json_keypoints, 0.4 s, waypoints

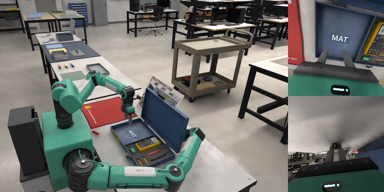R 755 4 18, 0 77 -64, -100 0 0, 15. L 457 200 119, 0 0 -100, 7 -100 0, 50. Base. Camera 26 -948 942, 38 80 -46, 91 -42 2
{"right": {"points": [754.8, -87.9, 95.2, 772.3, 3.9, 18.0, 737.0, 4.0, 18.1]}, "left": {"points": [456.4, 200.6, 239.5, 459.1, 165.1, 119.6, 454.0, 235.0, 119.3]}, "base": [0.0, 0.0, 0.000]}

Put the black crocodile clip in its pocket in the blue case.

{"right": {"points": [757.4, -119.8, 110.9, 773.8, -27.9, 33.8, 741.1, -27.9, 33.8]}, "left": {"points": [456.5, 200.7, 239.4, 459.2, 165.3, 119.5, 454.0, 235.2, 119.2]}}
